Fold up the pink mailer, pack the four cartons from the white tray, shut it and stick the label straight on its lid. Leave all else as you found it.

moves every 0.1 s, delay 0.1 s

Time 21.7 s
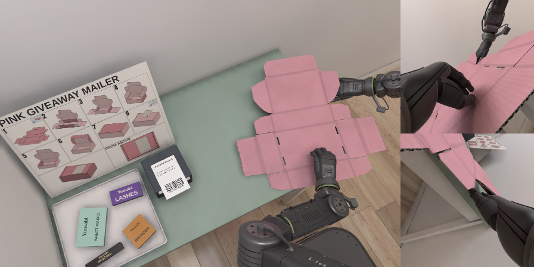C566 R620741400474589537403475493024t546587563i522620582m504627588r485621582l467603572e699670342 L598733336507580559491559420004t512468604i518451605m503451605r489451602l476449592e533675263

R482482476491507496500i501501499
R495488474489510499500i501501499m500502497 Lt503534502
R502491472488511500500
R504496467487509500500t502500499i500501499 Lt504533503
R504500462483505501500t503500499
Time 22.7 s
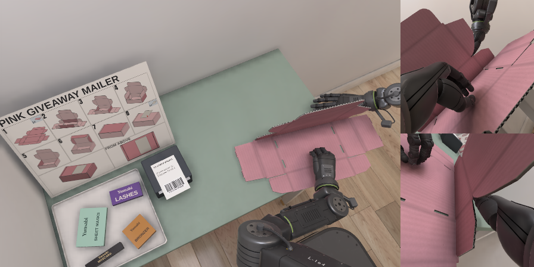C566 R615735373479598502404479517023t544588562i523622580m504627589r485621582l467603572e701651349 L598733336506581559491559420005t512469603i518451605m503451605r489451602l476449592e533675263

R502518487509500505500
R502514493509500503500
R502509496t504497502 Lt505528503
hold
Lt505527504
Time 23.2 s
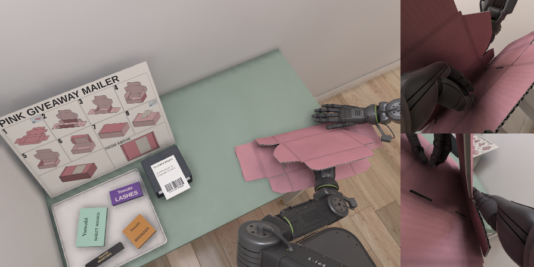C566 R616740367472596509406471515023t546589561i523622580m504627589r485621582l467603572e706660345 L598734336506581559491559420005t513469603i518451605m503451605r489451602l476449592e533675263

R501508497503499500500t506497501 Lt505526504
Rt507497501
Lt504526503
Rt508496501
R501504500500499499500t507496502
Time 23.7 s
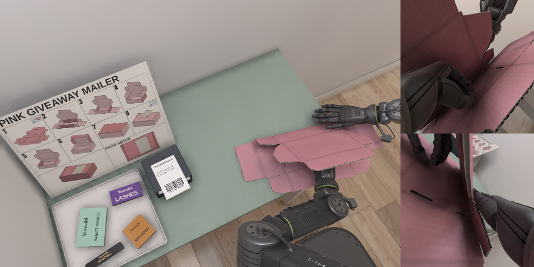C566 R616740367472596509405471515023t544589562i523622580m504627589r485621582l467603572e706660345 L598734336506581559491559420004t513468603i518451605m503451605r489451602l476449592e533675263

R501499502496499498500t508495502
R506492511495499496500t509495502
R515483524497499494500
R526482535500502497500 Lt503526504
R535488539502506504500 Lt503525504
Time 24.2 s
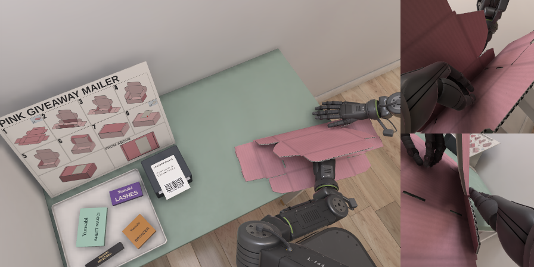C566 R618738370476597503404476516027t550585563i523622580m504627589r485621582l467603572e705655347 L598734336507581559491559420004t513468603i518451605m503451605r489451602l476449592e533676263

R545495536502509510500t502499500
R553499530503510513500t501500499
R558498523503511514500t500501499 Lt503525503
R560497517504511514500t497502499 Lt503525503
R554489504504512514500t495503499
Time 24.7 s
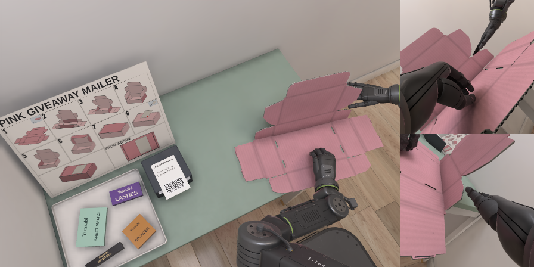C566 R636734385465593508411464526028t553584563i523622580m504627588r485621582l467603572e721663337 L598733336506581559491559420004t512468603i518451605m503451605r489451602l476449592e533675263

R542478487504512515500t495502500 Lt503526503
R527469471504511515500
R515465460503511515500 Lt502526503
R507464455503511514500
R504464453503510514500 Lt503525504
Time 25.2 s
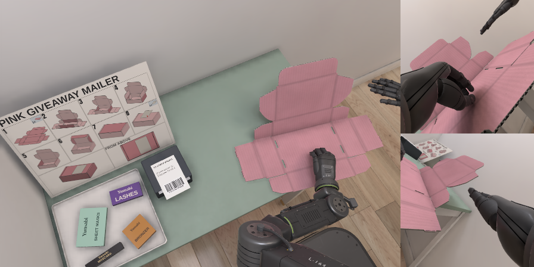C566 R652724379448583521426444538025t547587563i523622580m504627588r485621582l467603572e740666318 L598734336507581559491559420004t512468603i518451605m503451605r489451602l476449592e533675263

R503471463503508511500
R503483479
Lt503525503
R500499500500501501500
R500501501 Lt503526503
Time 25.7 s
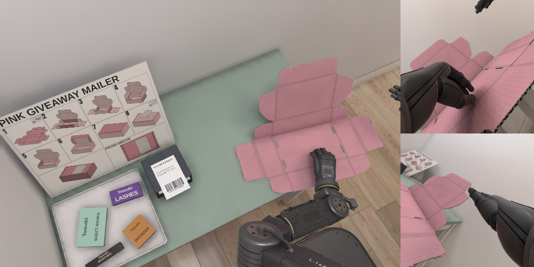C566 R654712365440574529439434543025t547587563i523622580m504627588r485621582l467603572e748670300 L598733336506581559491559420003t512467604i518451605m503451605r489451602l476449592e533675263

hold
Lt502526503
hold
Lt502527503
hold
R500501500
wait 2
Lt502528502
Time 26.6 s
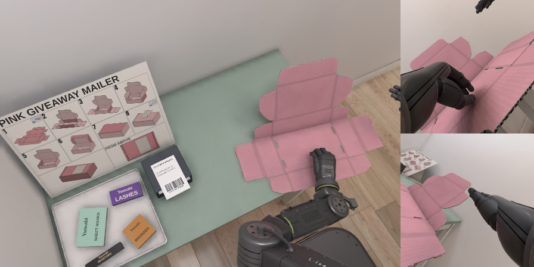C566 R654713366440574530440433544025t547587563i523622580m504627588r485621582l467603572e748671300 L598733336507581559491559420004t512467604i518451605m503451605r489451602l476449592e533675263

hold
hold
Rt513491503i499498502
Rt525466516i497494505m500498500r501498501
Rt516437529i496492507m500489504r502496503l503501499
Rt484416530i496491506m500485503r504492505l505502498
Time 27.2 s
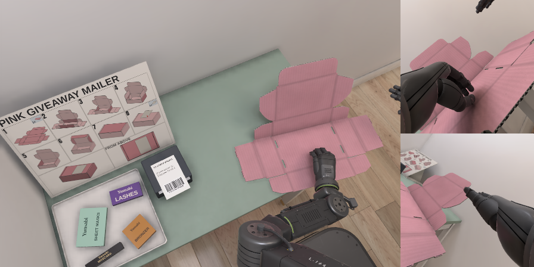C566 R654713366440574529440433544034t560576568i521619583m504627588r485621583l467603572e748671300 L598734336506581559491559420004t512468602i518451605m503451605r489451602l476449592e533676264

Rt447416513i498494504m500488500r503495503l506502499
Rt450444498r502497501l505501499 Lt502526504
Rt470470490r501497501 Lt502525504
Rt488489493l501501499 Lt502524504
Rt495496496
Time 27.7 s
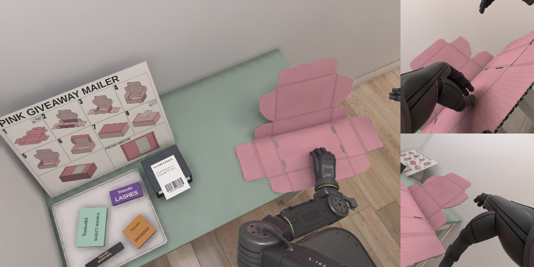C566 R654713366440574529440433544081t521476594i518610589m504610591r489613587l473604571e748671300 L598734336506581559491559420004t512468603i518451605m503451605r489451602l476449592e533676264

Rt497500499i500499502m499499501r500498501l501499502 Lt503526504i500497500m500497500r500497500l500497500
R494501486501500501500t499506505i500493506m499494506r500492506l502493507 L500497500t503533502i500491500m500491500r500491500l500494500
R487504467502500502500t499510508i500488509m500488509r500488509l502490510 L500484501t503541500i500486500m500486500r500489500l500487500
R481505450503501503500t500510508i500487510m500487509r500488509l501491508 L496479503496504501500t503548496i500484500m500486500r500486500l500487500
R478504442504502503500t500507505i500488508m500487508r500488508l501491507 L489484505491509503500t501541494m500489500r500489500l500488499
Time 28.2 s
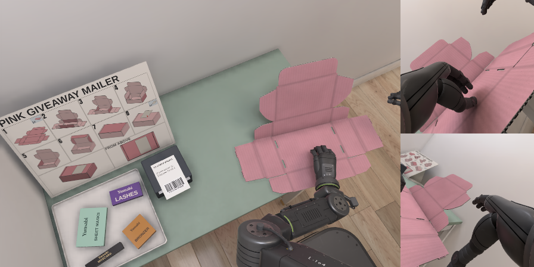C566 R652714362439573530440432543081t513474594i518604595m503605596r490604593l476599577e748674296 L598732337506581558491559420023t514478605i518443605m503443605r489443602l476442592e532674264

R477504441504502503500t500504503i500486507m500488506r500488506l500490507 L484490508487513504500t501527493l501493499
R476505443504501504500t500505502i500485504m500488503r500487503l500490507 L482493510485515505500t500511496r500497500
R475507445504501504500t500506502i500487502m500488501r500488501l500492505 L482492511485515505500t499486503
R474510445504501504500t500509503i500491500m500489500r500488500 L483493510485515505500t498477505l500499500e497441526
R473514446504501503500t500508503i500490500m500487500r500487500l501496502 L483493510485515505500t497479504e507430536
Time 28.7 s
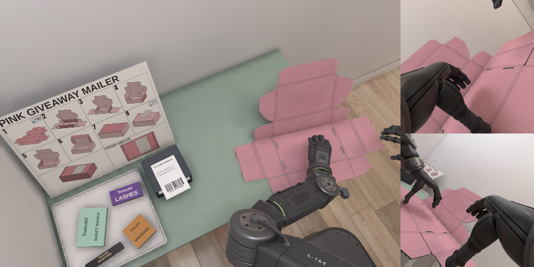C566 R642716337436568536445427541081t513485601i518581605m503584605r490584602l476584588e742686271 L593727340510590541473543414069t515514601i518432605m503432605r489432602l477430591e526659267

R472517448504501503500t500509503i500487500m500487500r500488500 L481493510485515505500t498486501e514431536
R470520450504501503500t500507501i500487500m500488500r500488500l500497501 L480495511484515506500t499492500e517443529
R469523452504501504500t500506501i500488500m500488500r500488500l500493502e462510453 L481497511484515506500e519457525
R472531459504500504500t500509500i500488500m500488500r500488500l500491502e461510462 L486504509484515506500e521472523
R477541468504500504500t500512500i500488500m500488500r500488500l500488501e461509474 L491510507484514506500
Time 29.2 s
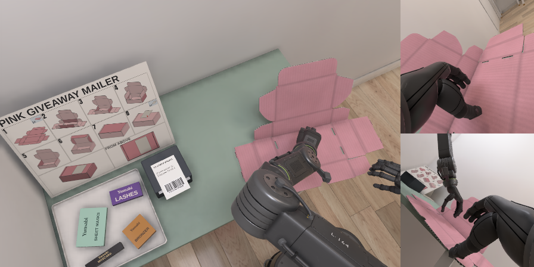C566 R629724315434562542450422537054t513497604i518563605m503565605r490564602l477577591e727693247 L585725343510598517450520416046t513490605i518432605m503432605r489432602l477429591e531634280

R484552481504500503500t500512500i500489500m500488500r500489500l500487500e463514488 L496517504487512505500
R490558491503501503500t500512500i500494500m500495500r500495500l500488500e465519501 L500519503491508504500
R494561498503501503500t500512500i500497500m500496500r500496500l500488500e466522511 L501520501495505502500
R495560500503501503500t500512500l500490500e466522518 L501520500
R497545501t500513500i500499500l500495500e473517516 L501516499
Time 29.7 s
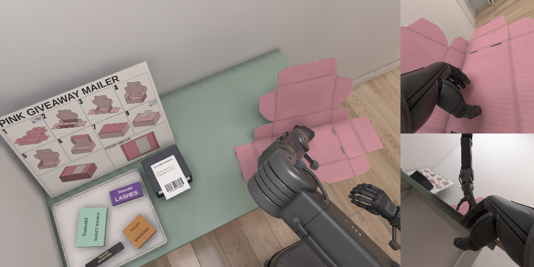C566 R622745306431555547455417532023t513515605i518550606m503551605r490551602l477558592e710699241 L582732345505600498436502423045t513490605i518432605m503432605r489432602l477429591e538633287

R498525500t500504500i500498500m500499500l500497500e485509510
R499509500500500499500t501512496i500493497m500496498 L500508498m500499500
Rt500504500i500500499m500499500
Rt500506499i500499500m500499500 L500508498
Rt501514495i499494498m500497499 Lt500498500
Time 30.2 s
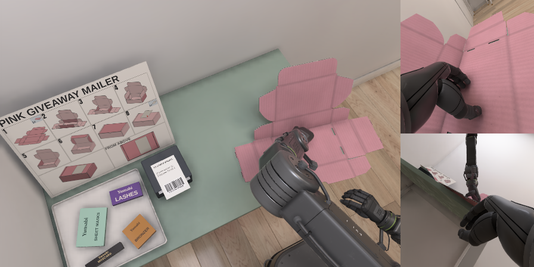C566 R621757307431553549457415530003t513530603i518545604m503547604r490549602l476551592e703703245 L582734345504600498435501424046t513491604i518432605m503432605r489432602l477429591e539635288

R494502507t499500501i500502501m500501501 Lm500499501
R486503518t499496502m500502501
R479504527500501500500m500503501
R475502531 Lt499498501
R481486524
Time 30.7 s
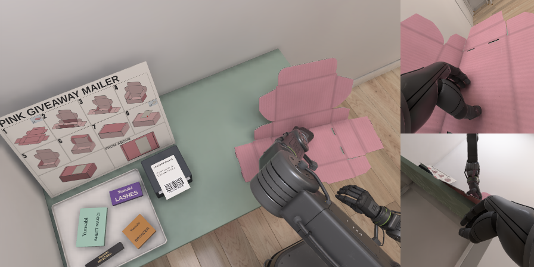C566 R617758311431553549457415530005t512531604i518548605m503548605r490549602l476551592e700706249 L582734345504600498435501424046t513490604i518432605m503432605r489432602l477429591e539635288

R490463515 Lm501499502
R499449508
R503447506
R503453509498500498500 Lm500499501
R501457512496500496500r499502500
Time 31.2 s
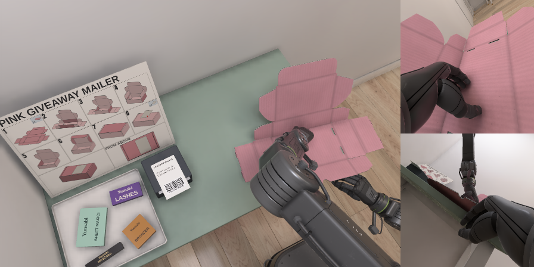C566 R612744319432554549456416531006t512530604i518548605m503549605r490547602l476551592e703705250 L582734345504600498436501424046t513490605i518432605m504432605r489432602l477429591e539635288

R497463518494500492500r499504501 Lm500499501
R494469524492500489500r499504501
R491476529490500486500r500503501l500501500
R491483532489500484500
R491491531488500482500r500504501
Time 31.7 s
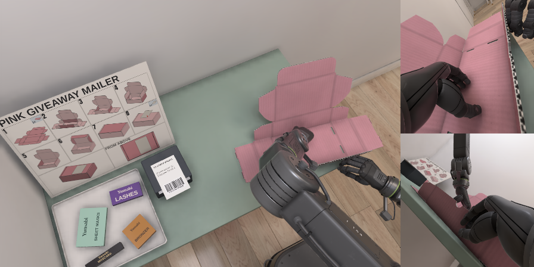C566 R611729326439566543447425539006t512530604i518548605m503549605r490548602l478549591e711705258 L582734345504600498436501423045t513489605i518432605m503431605r489432602l477429591e539635288

R492497529487500481500l498503501
R493502525488500483500l498503501 Lt498499500m501500501
R495506521490499486500r499505502
R497506515494499491500r499506502l499500500
Rr498507503l500499500 Lt498500499m502500501
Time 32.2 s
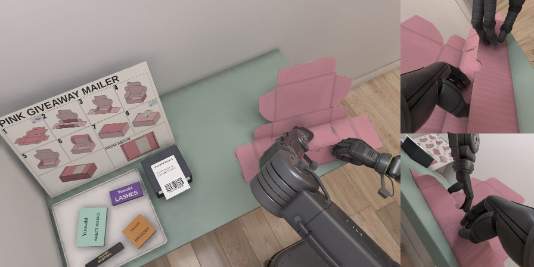C566 R608727337458586530431449551006t512530604i518549605m503549605r490546600l477552592e711707283 L582734346504600498436501423045t513489605i518432605m503431605r489432602l477429591e539635288

Rr498508504
Rr498509504
Rr498510504
Rt500499500i500501500m500501500r498512505
R505501498495503501500t500493500i500507500m500508500r498516504l500506500 Lt499501500
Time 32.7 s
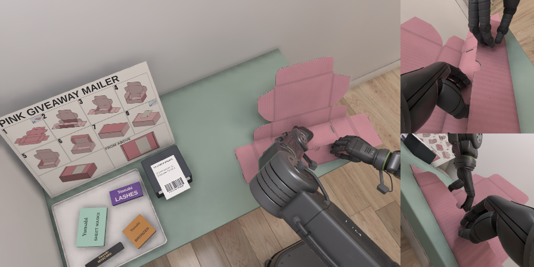C566 R608728338461588528429453551006t512530604i518549605m503549605r490546600l477551592e710707286 L582734346505600498436502423044t512488604i518432605m503432605r489432602l477429591e539636288

R512496489488507503500t500488500i500512500m500514500r498522504l501508500
R519490484482510504500t500484500i500516500m500515500r498529502l500513500 Lt499502500
R523485482480511505500t500482500i500517500m500516500r498530498l499518500e513496482 Lt499502501
R525480487480512505500t500482500i500517500m500516500r499530495l500517499
R526478492480512505500t500482500i500517500m500517500r500531491l501514496
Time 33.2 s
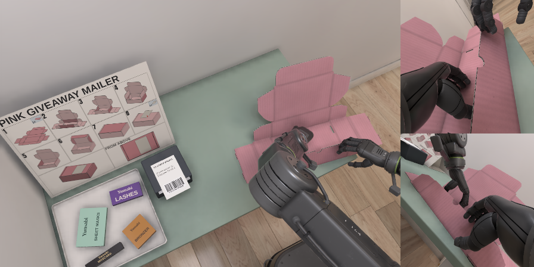C566 R614724333460590516436460566040t512514605i518566606m503566605r488573603l477567593e713706280 L582734346505600499436502423044t512489604i518432605m504432605r489432602l477429591e539636288

R527477498480512505500m500513500r502507499l500509496 Lm501499501
R527478502479512505500r502492503 Lt499503500
R526484510480512506500m500502500l499505498
R523492520480512506500r500491503 Lm500499501
R520500528480512505500 Lt500504501
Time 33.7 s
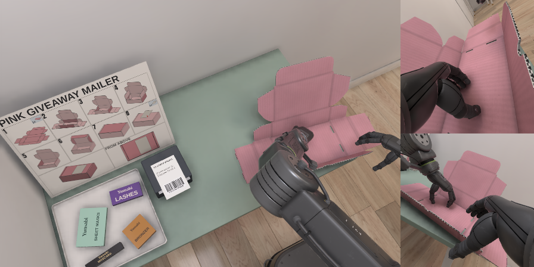C566 R626714332452588494454481587075t512496605i518583606m503583605r490587601l477581589e719704278 L582734346505600498436502423044t512489604i518432605m504432605r489432602l477429591e539635288

R517505533480512505500
R512506526485509504500 Lm500498501
R507503515
hold
Lt501504500
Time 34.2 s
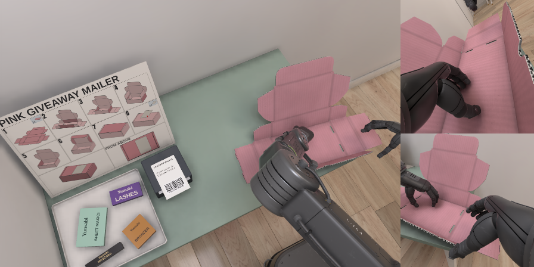C566 R632715342445582481467500594075t512496605i518583606m503583605r489583602l477583588e720703284 L582734346504600498436501424044t512489605i518432605m503432605r489432602l477429591e539635288

Lt501505500
hold
hold
R499500499 Lt502505501
Lm501497502
Lt502506501
R499500499 Lt502506500
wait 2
R498517500 Lt502506500m500496501
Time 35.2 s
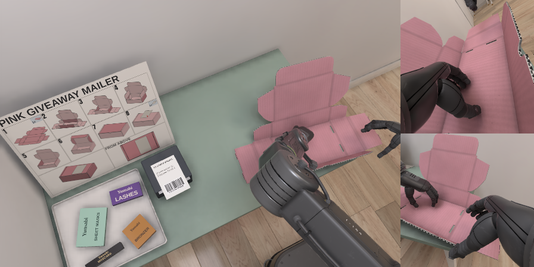C566 R632715342446582481467500594075t512496605i518583606m503583605r489583602l477583588e720703284 L582734346504600498435502424044t512489604i518432605m504432605r489432602l477429591e539635288

R497533502499499500500
R495543506 Lt502507500
R494539513500499500500 Lt503507500m500496501
R488522523
R481504531501499500500
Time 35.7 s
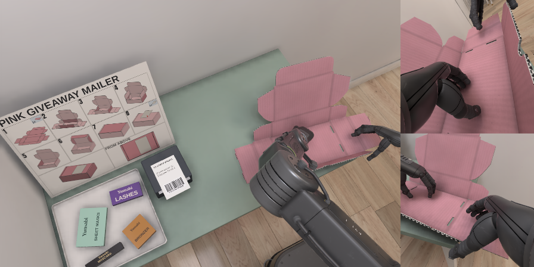C566 R630729345446581480466500594075t512496605i518583606m503583605r489583602l477583588e719704282 L582734346504600498435502424044t512489604i518432605m504432605r489432602l477429591e539635288

R471492529500498499500 Lt503507501
R463490521t501501500
R457494506500499500500 Lm500495502
R460498496501499500500
R487499498t503502501
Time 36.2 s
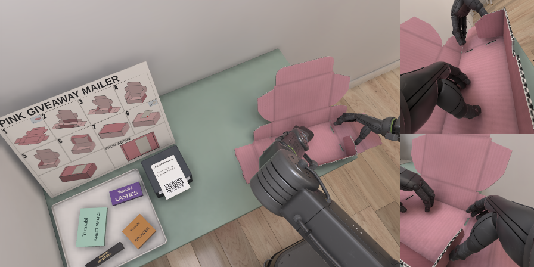C566 R616728354446582478463501593076t510494604i518583606m503583605r489583602l477583588e706707294 L582734346504600498435501424045t512489604i518432605m504433605r489432602l477429591e539635288

R519497508t504503501 Lt504508500
R543497517
R549499521 Lm500495501
R545501527t499499500
R536503534
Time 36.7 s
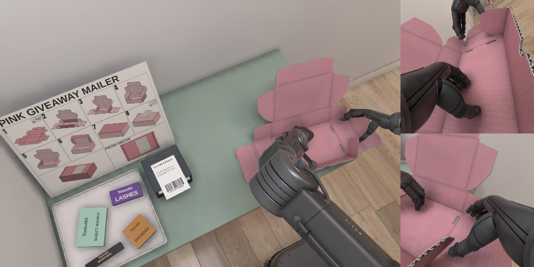C566 R626727359447582479463500593074t514497605i518583606m503583605r489583602l477583588e711704296 L582734346504600498435502424045t512489604i518432605m504432605r489432602l477429591e539635288

R519507540
R501511540
R478511525 Lm499494502
R464506504 Lt504508501
R467498479
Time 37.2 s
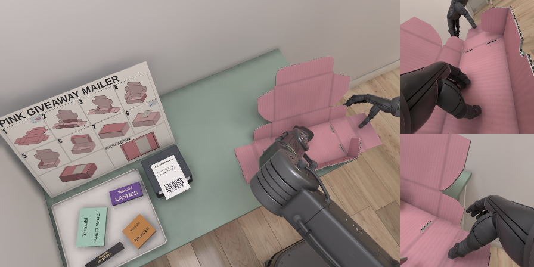C566 R629731374446582478463500593075t513496605i518583606m503583605r489583602l477583588e712701305 L582734346504600498435501424045t512490604i518432605m503432605r489432602l477429591e539635288

R477490462
R481488454 Lm500493501
R475491455 Lt504509500
R464497467
R456500478 Lt502499500i500502500m500499500
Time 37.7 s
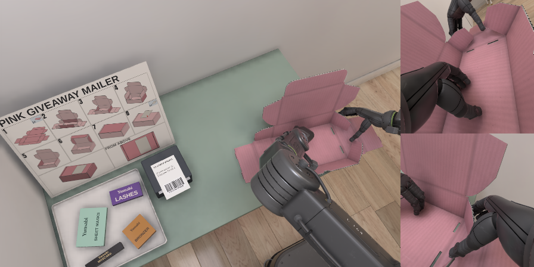C566 R618728359447582480464500593075t512496605i515585605m503583605r489583602l477583588e707705298 L583734346504600498435501424049t513493605i518432605m503432605r489432602l477429591e539635288

R469491490i503496501 Lt501482498i500508499m500503500
R490479499i503498500 Lt502466494i499515498m500507499
R508469503i502499500 Lt503455487i499519496m500512498
R516466505i502500500 Lt502461490i500510498m500509499
R527472505504497500500i501501500 Lt499508501i501487502m500495501r500502500l500502500
